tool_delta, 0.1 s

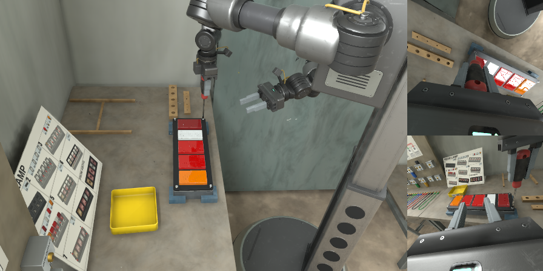R 194 767 1040, -91 20 -36, -36 0 93, 41. L 51 770 1132, 1 100 0, 29 0 -96, 32. Base. Camera 967, 4 66 75, 100 -6 0

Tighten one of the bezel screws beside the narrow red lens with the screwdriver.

R500501500 L500501503500499555468
